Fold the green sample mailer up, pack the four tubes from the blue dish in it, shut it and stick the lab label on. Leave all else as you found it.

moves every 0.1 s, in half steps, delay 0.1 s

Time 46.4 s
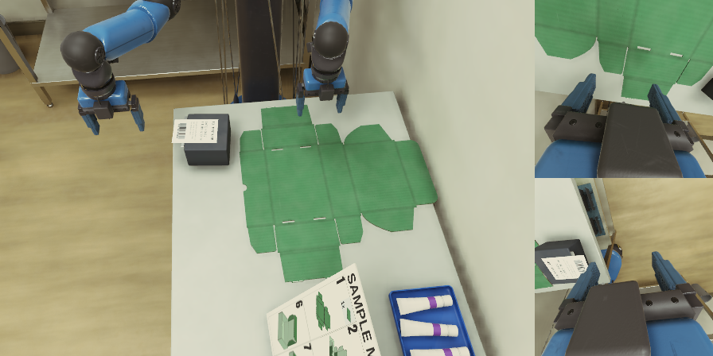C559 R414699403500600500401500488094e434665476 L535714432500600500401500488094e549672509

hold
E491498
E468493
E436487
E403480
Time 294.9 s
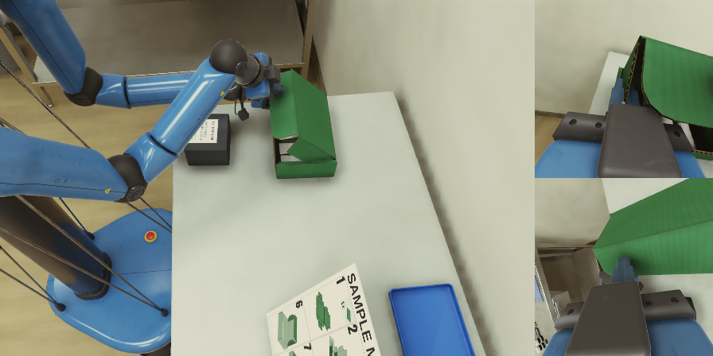C559 R508695431544580540506542409000e430681358 L523715447597521509510497401006e387695433

hold
hold
hold
hold
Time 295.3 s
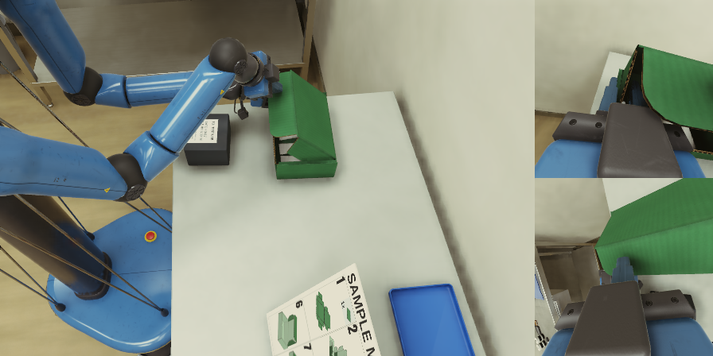C559 R507694431543581541506542409000e430681358 L523714447597521510511497401024e387695433

hold
L498502498
L490500497
L484496498
L480494498
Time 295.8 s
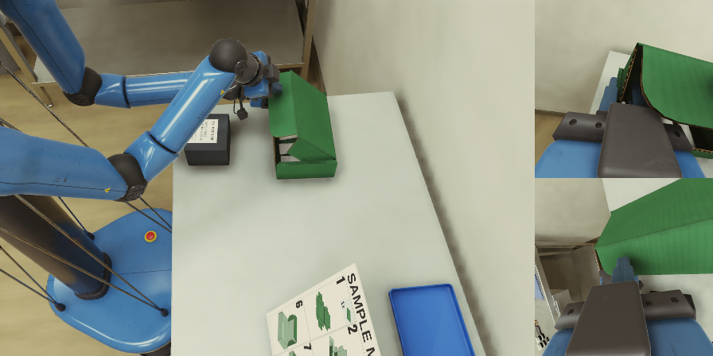C559 R507694431543581541506542409000e430681358 L521715447597522510511497401024e385695433

L480494498
hold
L498500500
L502500500500500500476
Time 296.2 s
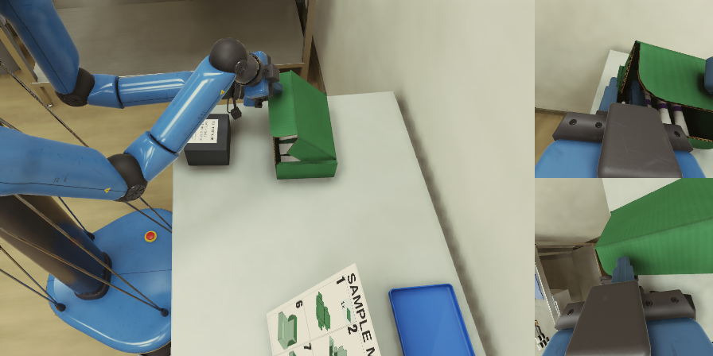C559 R507694431543581541506542409000e430681358 L518714447597522510511497401024e382695432

hold
L500500500
hold
hold
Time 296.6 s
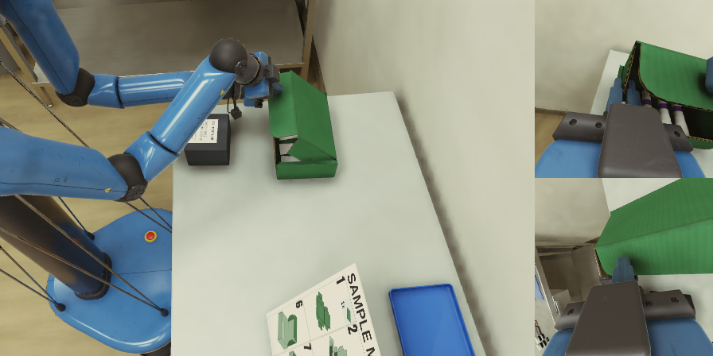C559 R507694431543581540506542409000e430681358 L518714447597522510511497401007e382695432

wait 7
R500504500
R498508498500502498500
R494510497
R492510497500502500500
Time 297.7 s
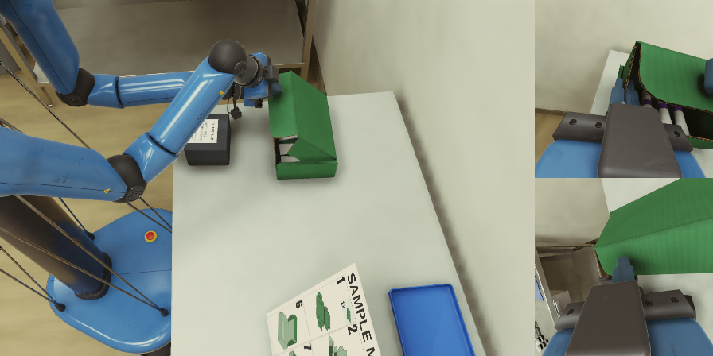C559 R507695431544580540506542409000e429682358 L518714447597521510511497401006e382695432

R492512497
R494514497500502500500
R496516498500502498500
R498516500500502496500
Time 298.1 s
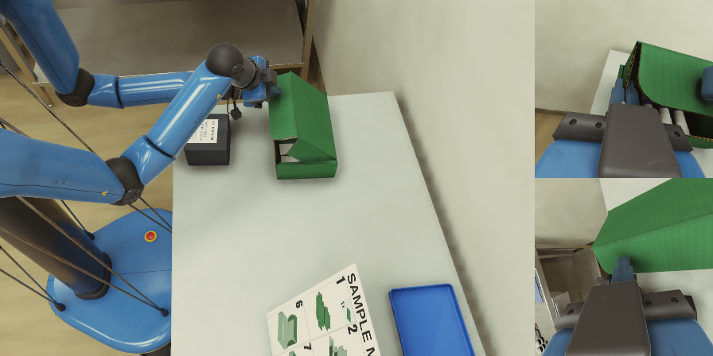C559 R507697430545580540505543410000e427683357 L518714447597521509510497401006e382695432

R500516500498502496500
R500516500498502496500
R500516500500502496500
R502516500500502498500
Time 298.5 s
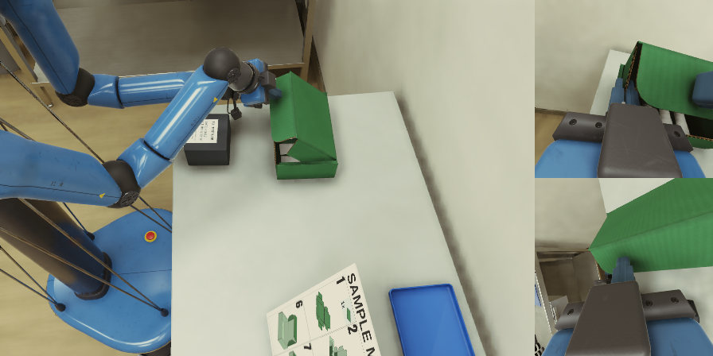C559 R507699430549578539505542410000e426684356 L518714447597521509510497401006e382695432

R502516500500502498500
R502516500500502498500
R500516500
R500514500498502500500
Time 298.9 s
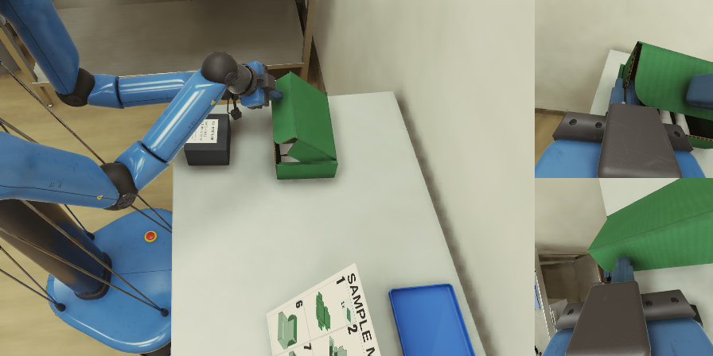C559 R508700430553576539506543410000e424685355 L518714447597521510510497401006e382695432

R500500500500500500500 L500500500
hold
hold
hold
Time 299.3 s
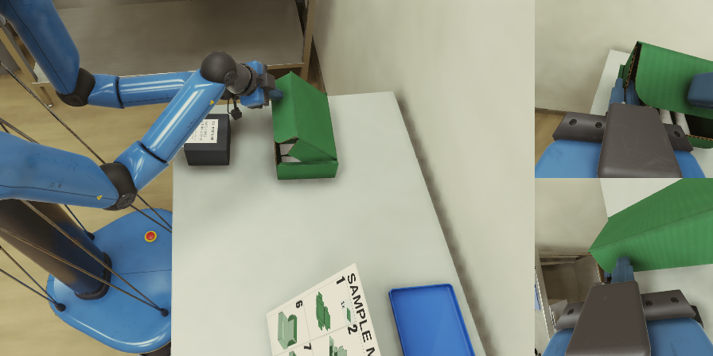C559 R508700430553575539506543410000e424685355 L518714447597522510511497401006e382695432

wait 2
R494498499499498506500
R490490497499496512500 L498498500500500500519
R488488497499496514500
R488488497499496512500 L500500500
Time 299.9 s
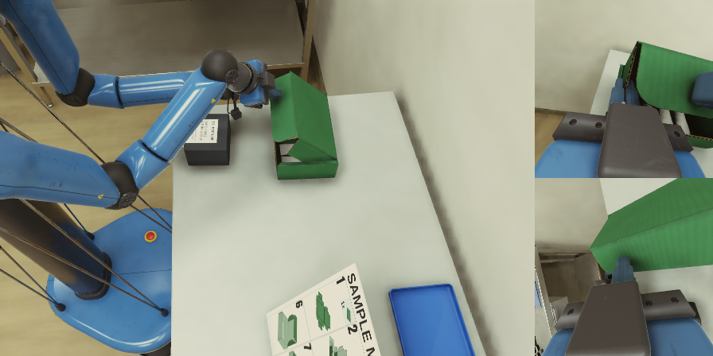C559 R507698430548578540505543410000e426684356 L518714447597522509510496401006e382695432

R490492499497496506500
hold
L500502502500506500500
L500502504500514500500
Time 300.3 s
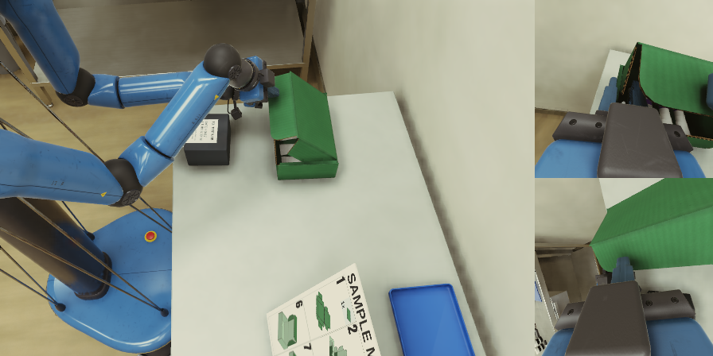C559 R505697430544580540506542409000e427683356 L518714447597522509510496401025e382695432

L500500504500516500500
L496498502500518500500
L488498501500524500500
L478494502500526500500
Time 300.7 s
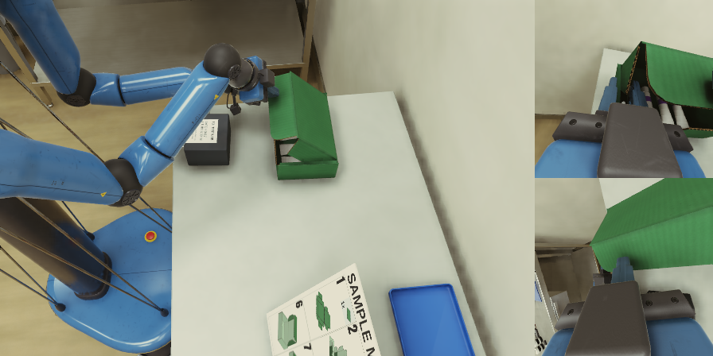C559 R505697430544580540506542409000e427683357 L517714448598522496497496400025e383695432

L466490500500526500500
L458490500500522500500
L458490500
L463488510500502502500
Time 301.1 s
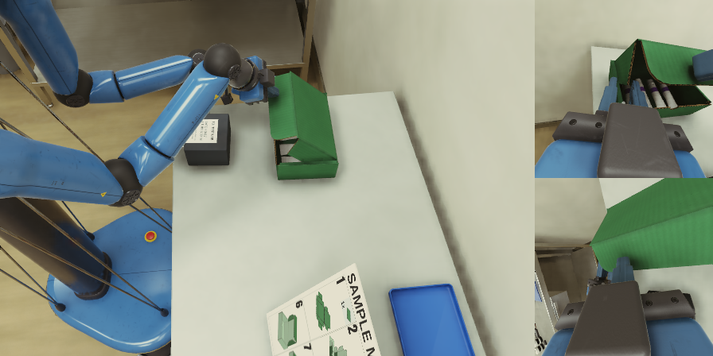C559 R505697430544580540506542409000e427683357 L511713448596522480481496402025e380695431

L478486540499500512500
L494486560498500522495
L506486557497500528500
L516488544497498530486
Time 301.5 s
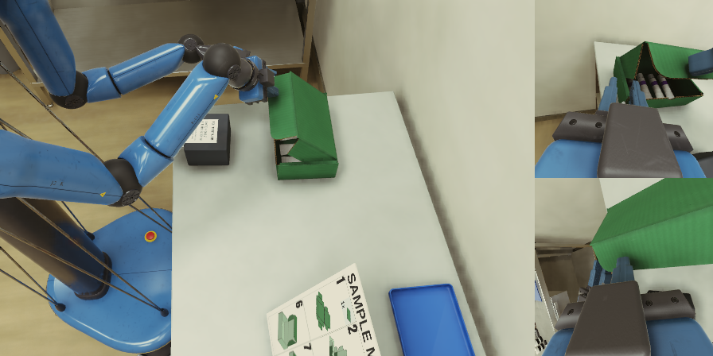C559 R505697430545580540506542409000e427683357 L505710455593530479480494402025e380695431

R502500500 L529488533499498530500
L540488526499498530482
L546488521497498530500
L550490517497498530495
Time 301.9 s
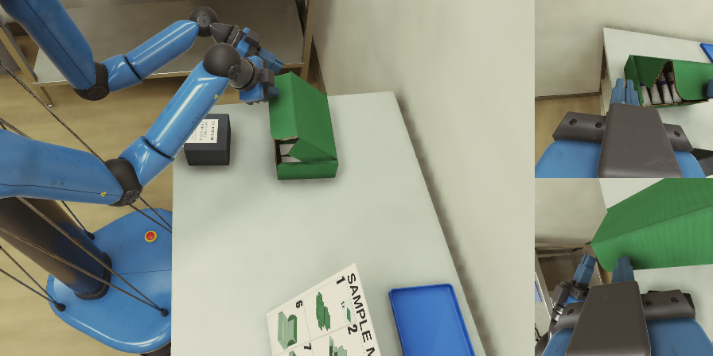C559 R505697430544580540506542409000e427683357 L511707463584549479483488402003e393695438

L551490511499498532500
L548490505499498532500
L548490499497498530500
L549492495497498530500
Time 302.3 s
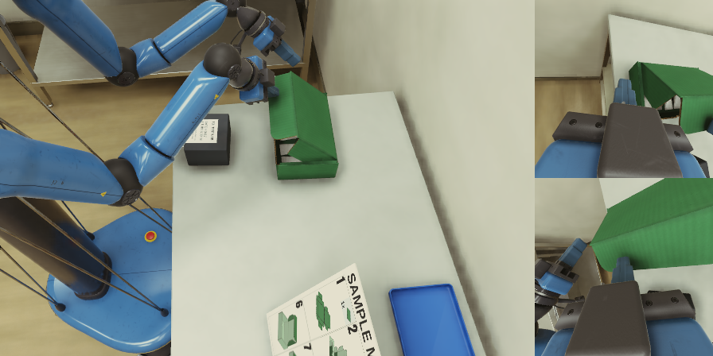C559 R505697430544580540506542409000e427683357 L522705466571567479488483402000e412690446

L549492491499500530500
L549494489497500530500
L548498483497498530500
L545502474499498530500
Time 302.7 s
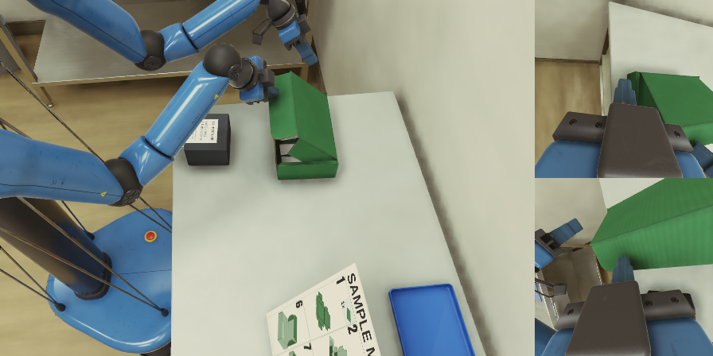C559 R505697430544580540506542409000e427683357 L535704464552583478494477403000e435677451

L544504462499498530500
L541506450497498528500
L532506441497498528500
L521510438497500526500
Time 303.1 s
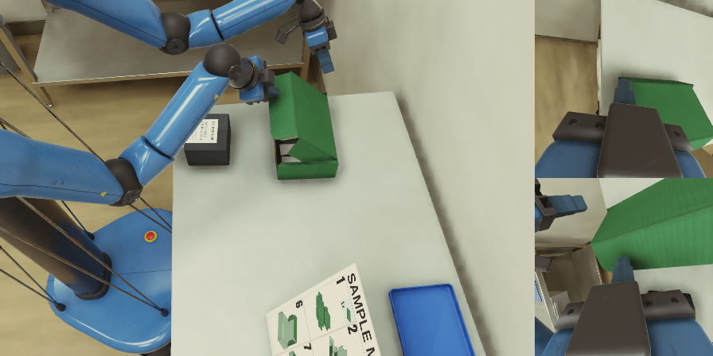C559 R505697430544580540506542409000e427683357 L544705455532592477501475403000e450663448

L513516437498500518500
L506524438499498512500
L504530438499500510500
L506530444499500508500
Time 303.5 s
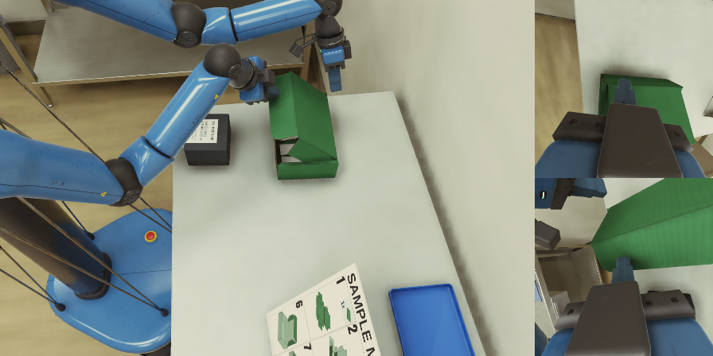C559 R505697430544580540506542409000e427683357 L546709442520595476505474403000e456658444

L501518468
hold
hold
L492506499
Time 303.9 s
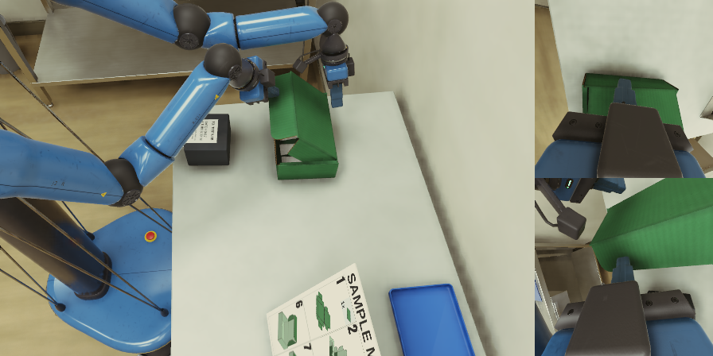C559 R505697430544580540506542409000e427683357 L547713435517595475506474404000e458656441

L486512495
R500504500500502498500 L488512495
R502506498499504494500 L492508497
R504508498499504492500 L496504498
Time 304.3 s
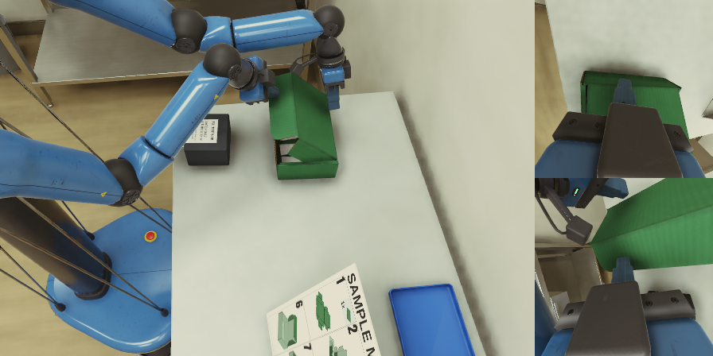C559 R505697430546580539505542409000e426684356 L545715434517595475506474404000e455659440

R504508498499504490500
R506510501497506488500
R508512501496506483500
R508514501496508479500
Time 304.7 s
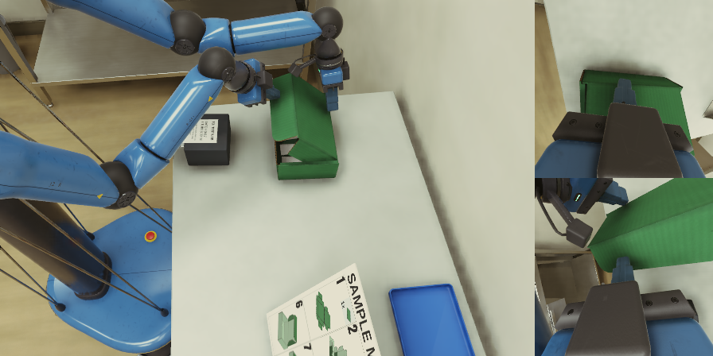C559 R507699430554576536505540408000e423685356 L544715434517595475506474404000e455659440

R508514501496510477500
R508510501496510477500
R508510501498508478500
R508510501498506482500
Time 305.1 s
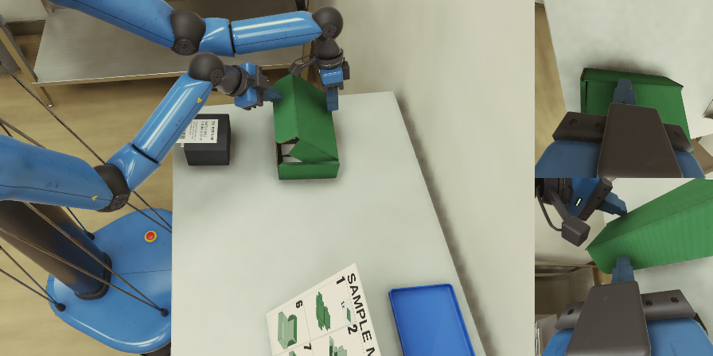C559 R508701430567568530505536407000e420687355 L545715434517595475505474404000e455659440

R508510501497506486500
R506508501495504487500
R504508500495502489500
R504506500
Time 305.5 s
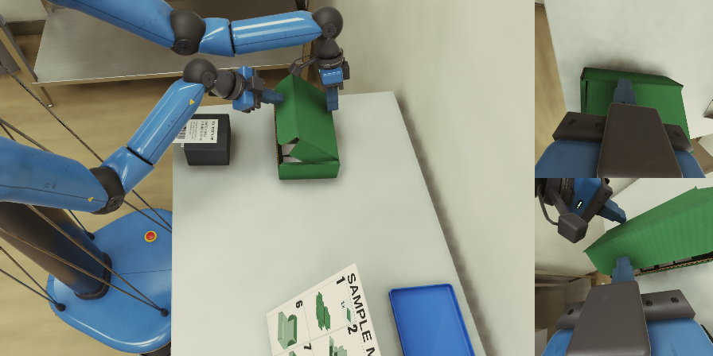C559 R509703430576560525506533406000e417688354 L545715434517595475505474404000e455659440

hold
L500502500502500500500
hold
hold
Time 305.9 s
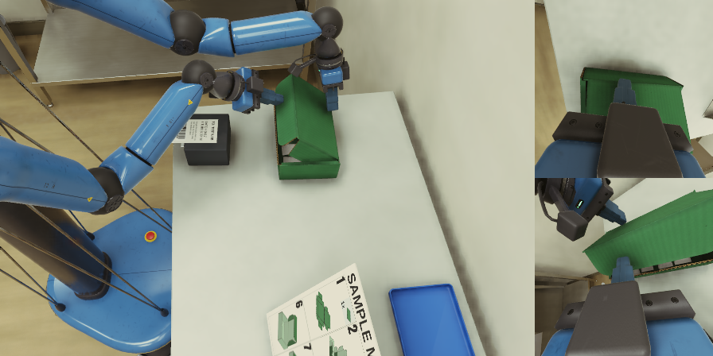C559 R509704430577559525506532405000e417688354 L544715434517596476505475403000e455660440

R504506500498500500500 L498500500498498500500
R504514500496500500500 L494498499
R502518502496500502500 L490496499
R500518502496500504500 L486494499
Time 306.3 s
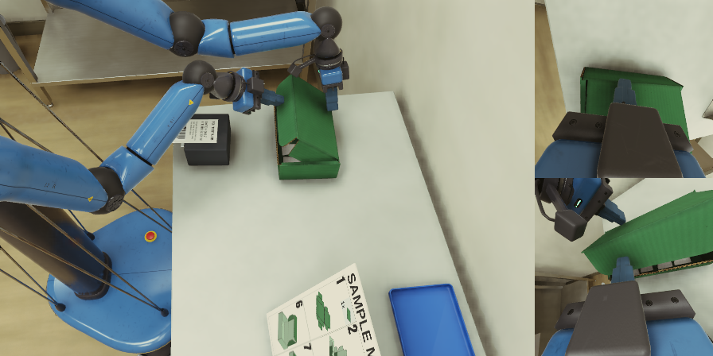C559 R510705430577559524506531405000e417688354 L544715434518595476506474404000e454661440

R500518502495498506500 L484492498
R500518502495496508500 L484494500
R498518502495496510500 L484496500
R498518500495498510500 L484496500
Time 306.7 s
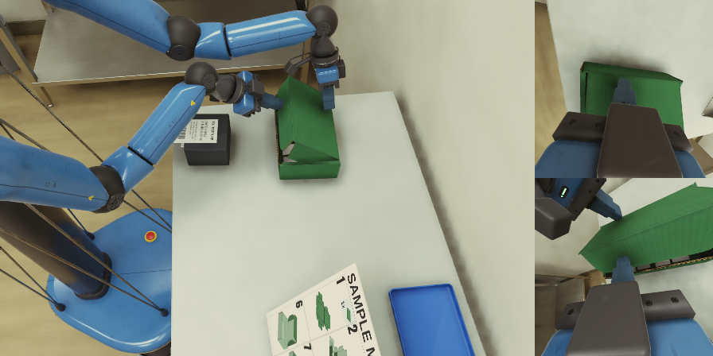C559 R509709430574563523506527404000e417687355 L541713434518595476506474404000e451664440

R498518500495498510500 L484496498
R498518500495498510500 L484496498
R498516500495498510500 L484498498
R500512500495498510500 L486498501
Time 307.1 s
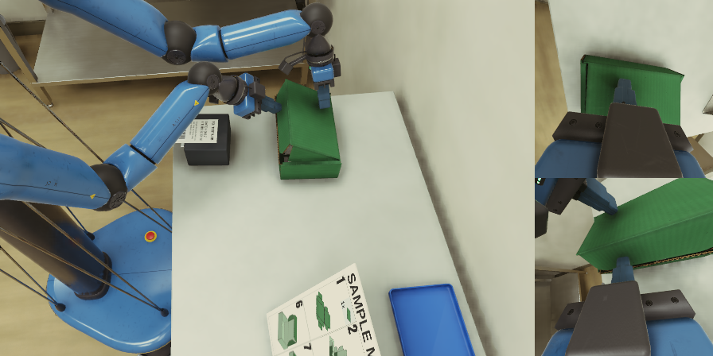C559 R508713430569569521505524403000e419686356 L538712433518595476506474404000e448667439

R500510500497498510500 L486498501
R500510500497498508500 L488500499
R500506500499498506500 L492500499
hold
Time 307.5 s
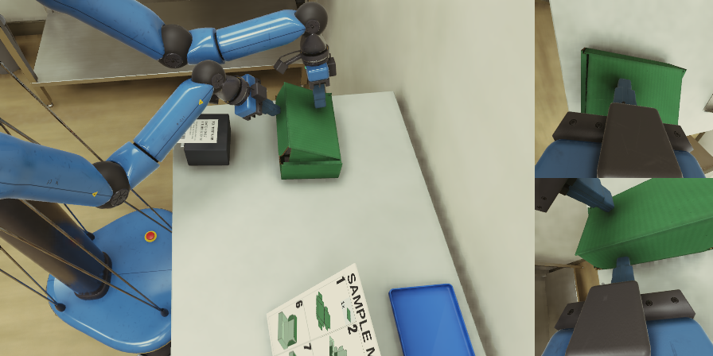C559 R507714430565573520505522403000e420686357 L536712433518595476506474404000e447669439

hold
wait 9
R504500500
R506498501
R508496501 L498500500
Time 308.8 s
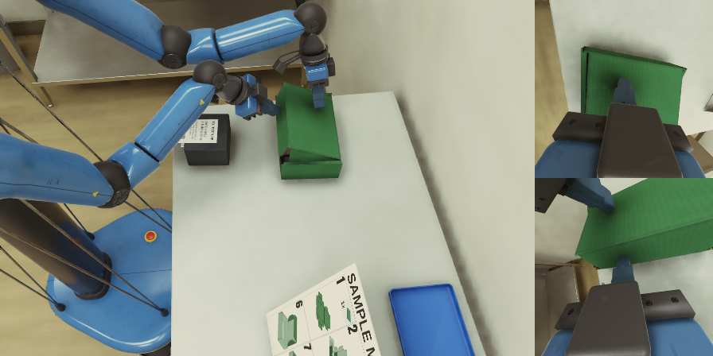C559 R507714430564574521506523403000e420686357 L535712433518595476506474404000e447669439

R510494501
R510492501 L496502500
R510490501 L494500499
R510490501500500498500
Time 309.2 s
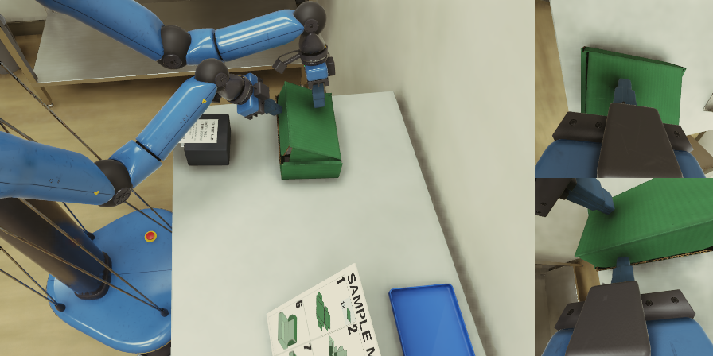C559 R508714430563575521505522403000e421685357 L535711433518595476506474404000e446669439

R510492501 L494502499
hold
hold
hold
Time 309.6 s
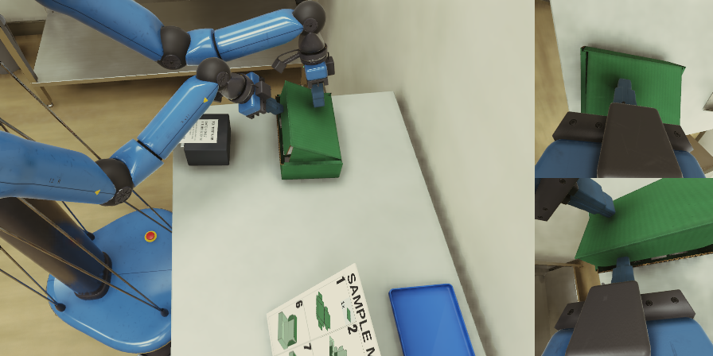C559 R509713430564574521506522403000e421685358 L535711433518595475506474404000e446670439

R504500502 L496506500
R504502502 L496508500
R502504502 L496510500
R502504502 L496512500
R502504502 L496512500
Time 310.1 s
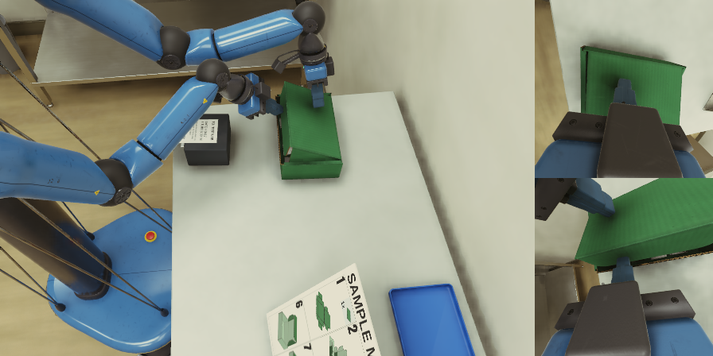C559 R509714430564574521505522403000e421685358 L535711433518595476506474404000e446670439

R502504502 L496512500
R502504502 L496514500
R502504502 L496514500
R502502500 L496514500
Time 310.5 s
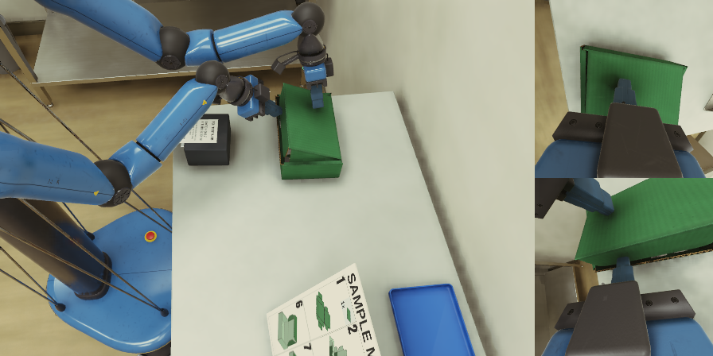C559 R508715430564574521505522403000e421685357 L534712433518595475506474404000e446670439

R502502500 L496516500
R502500502 L494516499
R502500502
L496514500
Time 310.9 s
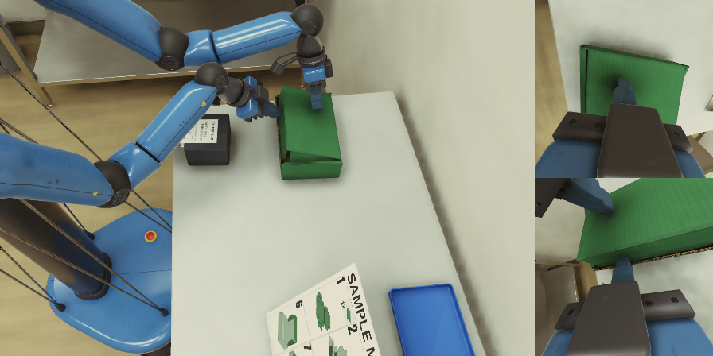C559 R508717430564574521505522403000e420686357 L534713433518595475506474404000e445671439

L496512500
hold
hold
hold
R498494502 L498510500
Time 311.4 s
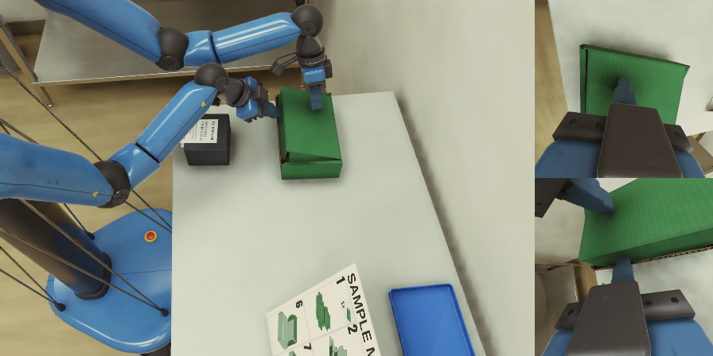C559 R508717430564574521506522403000e420686357 L534713433518595475506474404000e445671439

R492492501 L500510500
R486492501 L500510500
R482488498 L500508500
R481482494 L498512500
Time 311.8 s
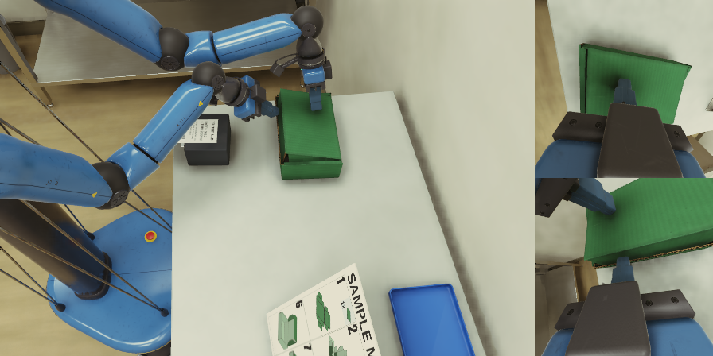C559 R506715430564574521506522403000e419686356 L534714433517595475506474404000e445671439

R479480488 L498512500
R480476484 L500510500
R482474480 L500508500
R484474476 L500508500
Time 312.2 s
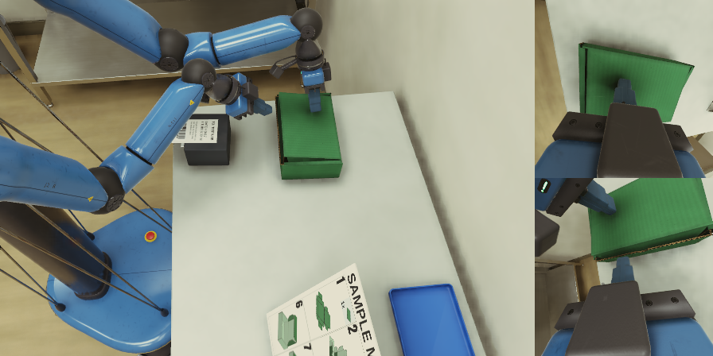C559 R501710427564574521506523403000e416688353 L533716433517595475506474404000e444671439

R489474473 L500510500
R493478473 L498512500
R497482474 L498510500
R498488480 L498510500
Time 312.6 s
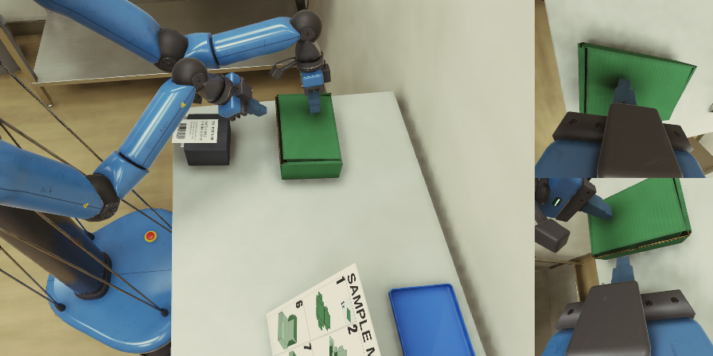C559 R498705422564574521506523403000e414689351 L533717433518595475506474404000e444672439

R497492486
L498508500
L498508500
hold
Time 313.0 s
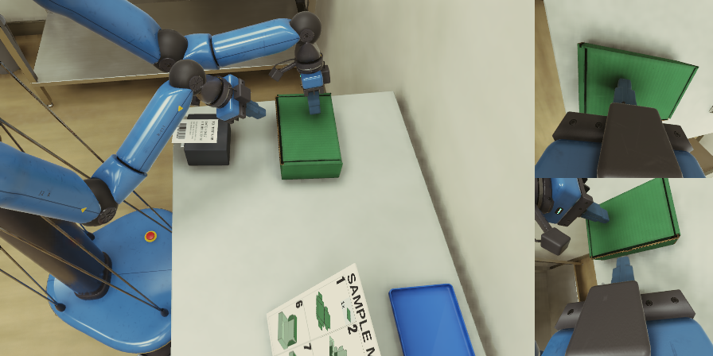C559 R498703418564574521506523403000e413690349 L533718433518595476506474404000e444672439

hold
hold
L500506500
L500510500
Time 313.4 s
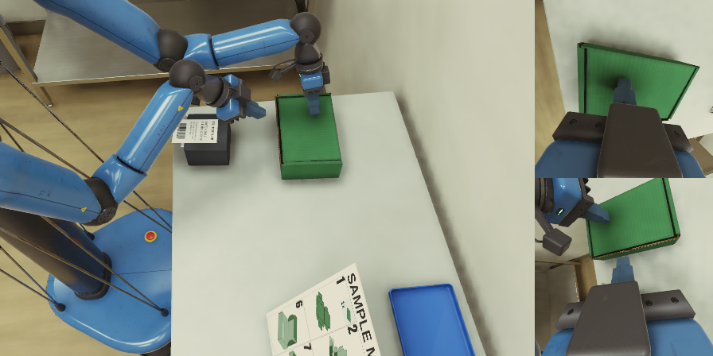C559 R498703418564574521506522403000e413690349 L533718433518595475506474404000e444672439

L500512500
L500514502
hold
hold
hold
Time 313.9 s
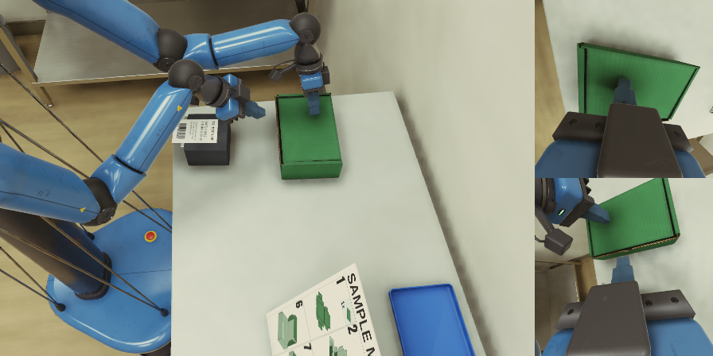C559 R498703418564574521506523403000e413690349 L533719433518595475506474404000e444672439

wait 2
L500508500
L500502500
R502500500 L500496500
L500492500
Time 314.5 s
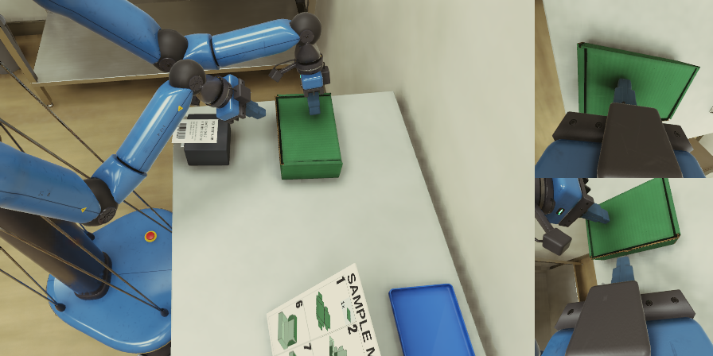C559 R498703418564574521506522403000e413690349 L533718433517595475506474404000e444672439

L500488500
L500484500
L500486500
L502490500
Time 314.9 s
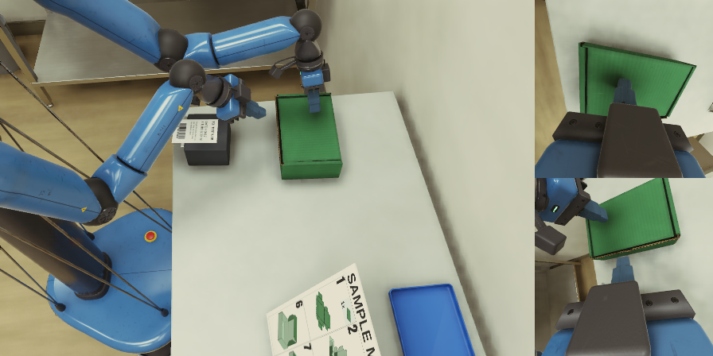C559 R498703418564574521506522403000e413690349 L533716433517595475506474404000e444672439

L502494500
hold
hold
R493494487489494491500 L502482496501500494500
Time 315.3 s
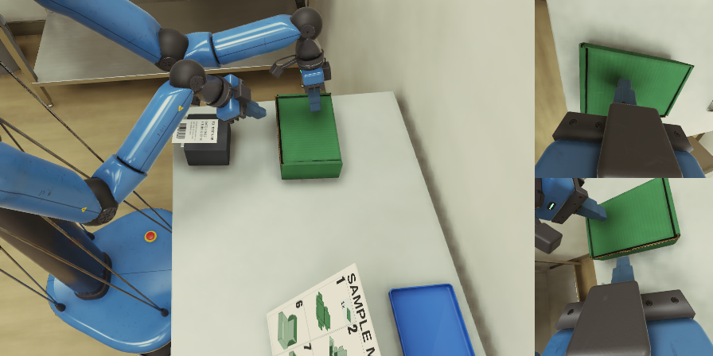C559 R498703418564574521506522403000e413690349 L533715433517595475506474404000e444671439

R489490475480488482514 L505464492503498488500
R487490470478484480507 L507464489505498486500
R487492470478484480500 L507472487506498484500
R485492472476486479500 L509478487504496484500
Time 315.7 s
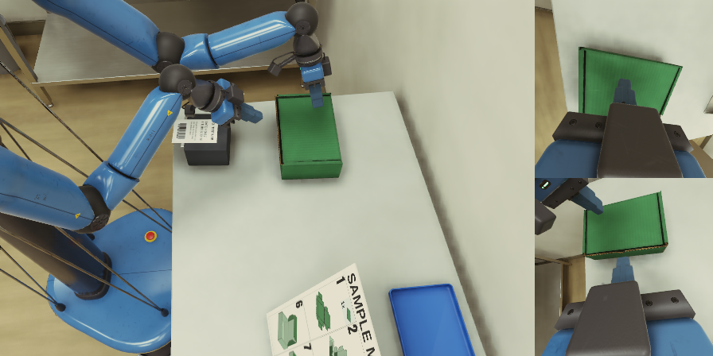C559 R495701412572567517518505402000e408692344 L535708431527594479505477403000e442674437

R485492474476486479509 L509482487504496484500
R487492474476484479500 L512482485506498484500
R485492474476484479500 L510482483506498484500
R483492474478484480500 L510486481506498484500
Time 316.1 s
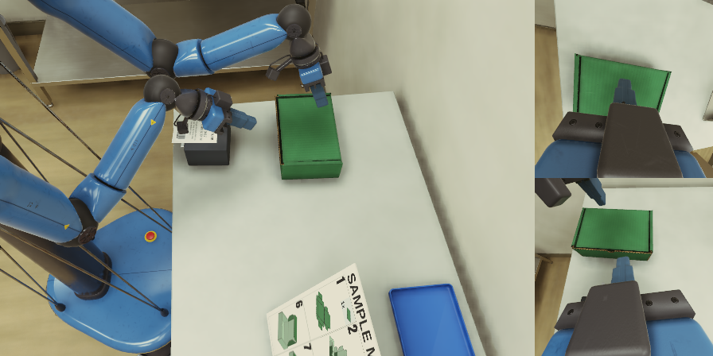C559 R493700407579559514528486405000e404694339 L537704428537591483505479402000e439676435

R483494474478486480505 L510488479504498484500
R483494474478486478500 L510492477504496484500
R480496476478484480500 L510494479504498484500
R480496476476484479500 L507496487503498490500
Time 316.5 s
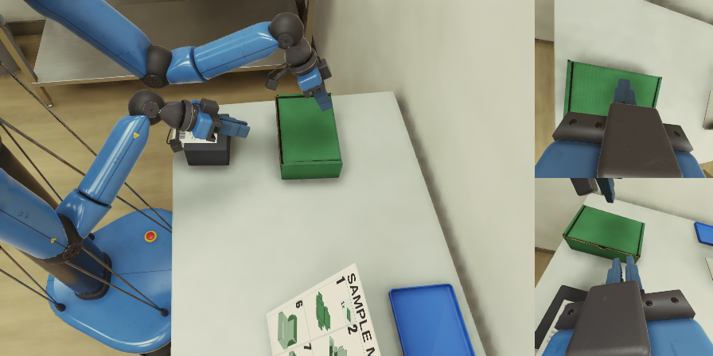C559 R489698401586548515535465413011e398695331 L539702423548587486505482402000e436678433

R480496476476486479503
R480496476478486480500
R480496478478484480500
R478498478478484480500
